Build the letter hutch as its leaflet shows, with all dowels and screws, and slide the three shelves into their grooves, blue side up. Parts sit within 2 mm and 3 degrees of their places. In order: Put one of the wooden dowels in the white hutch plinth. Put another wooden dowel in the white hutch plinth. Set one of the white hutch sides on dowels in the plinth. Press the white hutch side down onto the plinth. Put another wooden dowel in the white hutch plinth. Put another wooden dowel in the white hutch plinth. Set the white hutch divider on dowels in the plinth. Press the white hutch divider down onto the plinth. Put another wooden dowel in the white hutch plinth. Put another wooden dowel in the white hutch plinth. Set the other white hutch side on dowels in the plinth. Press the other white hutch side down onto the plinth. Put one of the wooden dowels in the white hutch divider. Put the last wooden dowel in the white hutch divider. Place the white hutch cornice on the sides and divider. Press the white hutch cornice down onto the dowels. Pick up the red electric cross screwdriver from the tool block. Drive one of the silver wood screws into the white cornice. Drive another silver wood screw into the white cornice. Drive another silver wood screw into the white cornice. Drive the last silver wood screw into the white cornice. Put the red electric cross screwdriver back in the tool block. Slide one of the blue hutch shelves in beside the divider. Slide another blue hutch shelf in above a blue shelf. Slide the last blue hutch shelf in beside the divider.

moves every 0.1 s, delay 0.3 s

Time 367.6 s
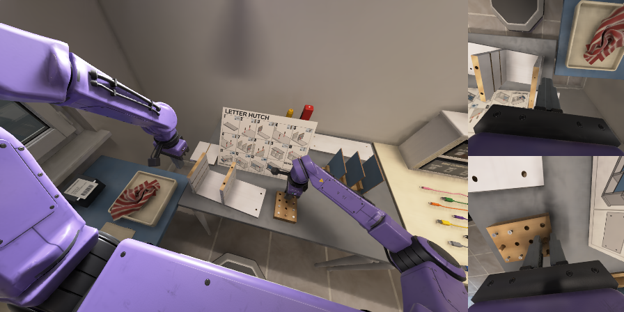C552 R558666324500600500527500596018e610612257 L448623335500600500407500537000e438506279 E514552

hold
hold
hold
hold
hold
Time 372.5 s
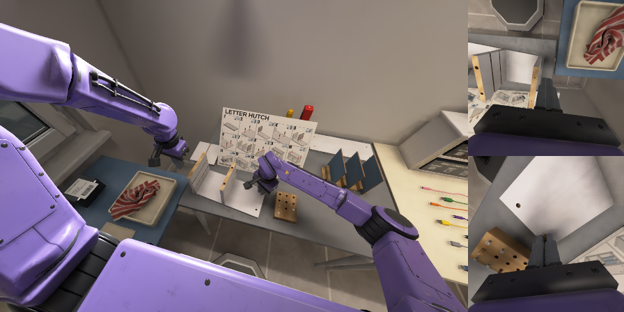C552 R530666328500600500437500577006e595608275 L448623335500600500407500537000e438506280 E514552

hold
R500502500
R500503500
R500504500
R500504500
R500504500
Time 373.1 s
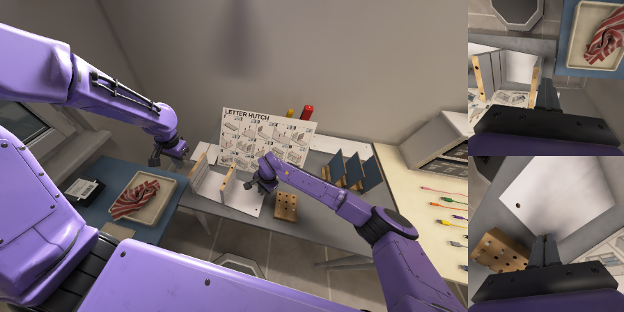C552 R530667328500600500437500577006e595608275 L448623335500600500407500537000e438506280 E514552

R500504500
R500505500
R500506500
hold
R499506500
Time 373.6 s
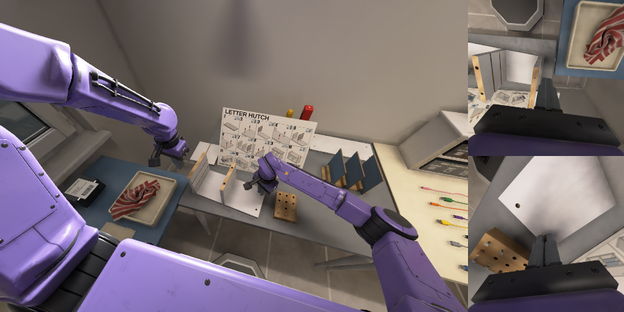C552 R530667328500600500437500577006e595608275 L448623335500600500407500537000e438506280 E514552

R499507500
R499507500
R499507500
R499507500
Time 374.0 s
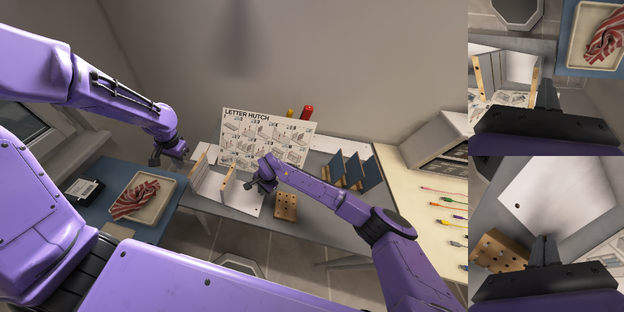C552 R530668329500600500437500577006e594609275 L448623335500600500407500537000e438506280 E514552

R499508500
R499508500
R499509500
R500509500
R500510500
hold
R500510500
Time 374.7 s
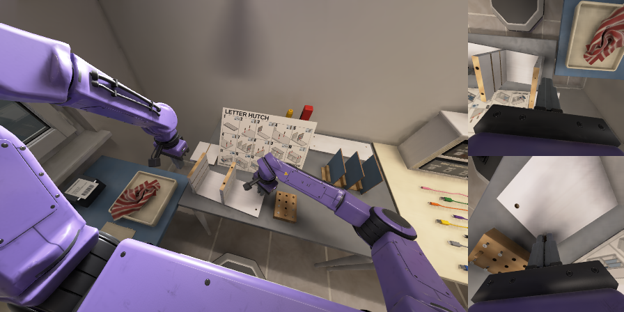C552 R530668329500600500437500577006e594609275 L448623335500600500407500537000e438506280 E514552

R500501501
hold
hold
hold
hold
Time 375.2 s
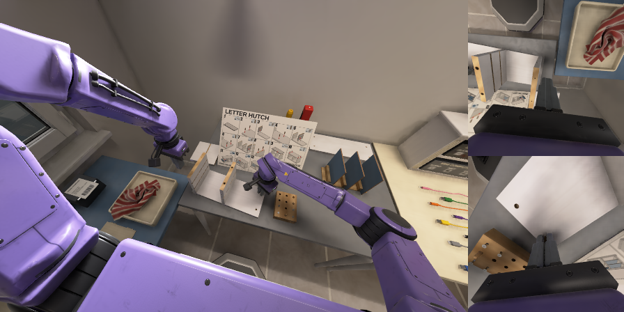C552 R530669328500600500437500577006e594609275 L448623335500600500407500537000e438506280 E514552

hold
R500501500500500500515
R500501500500500500512
hold
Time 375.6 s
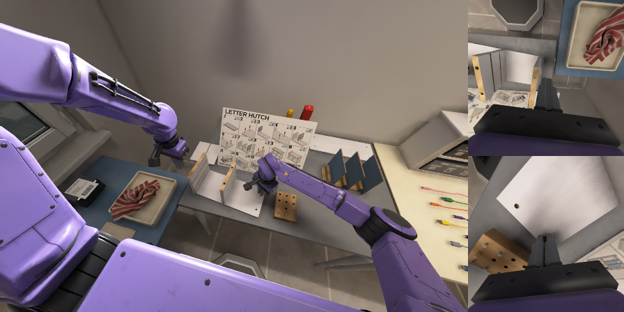C552 R530669329500600500437500577006e594609275 L448623335500600500407500537000e438506280 E514552

hold
hold
hold
hold
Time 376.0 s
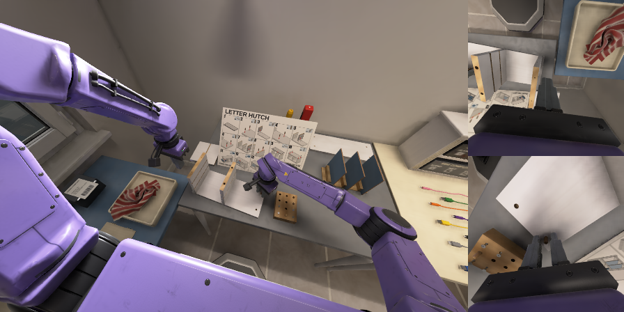C552 R530669328500600500437500577021e594609275 L448623335500600500407500537000e438506279 E514552

hold
R500495500
R501488499
R500476499
R500469498500501500500
R502472495500506500500
